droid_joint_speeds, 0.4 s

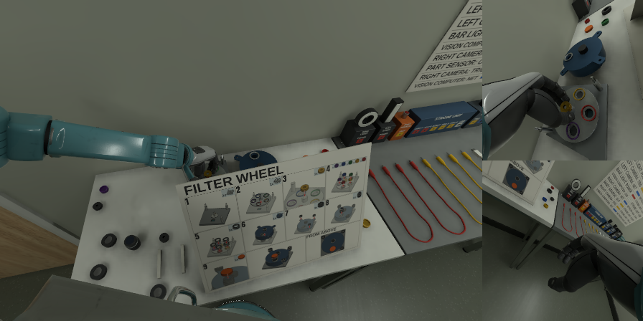R joints -52 10 56 128 70 -60 -38, 142 -466 86, 0 0 -100, 100 0 0, 44, tips 15 17 124, 24 76 126, 7 77 125. L joints 79 46 -113 102 31 -37 67, 485 187 51, -1 0 -100, -92 39 1, 23, tips 16 -28 124, 24 -65 125, 6 -67 125. Torso joints 367. Base. Head 10 52. Camera 122 14 616, 60 11 -79, 18 -98 0

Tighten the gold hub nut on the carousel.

[0.00, 0.00, 0.00, 0.00, 0.00, 0.00, 0.00, 0.54, 0.000, 0.000, 0.000, 0.000, 0.000, 0.000, 0.000, 0.000, 0.000, -0.35, -0.42, 0.45, -0.03, -0.12, -1.63, 1.51, 0.71, -0.001, 0.006, 0.000, 0.000, -0.002, 0.000, 0.000, -0.003, 0.000, 0.000, 0.000, 0.000, 0.000, 0.00, 0.00]
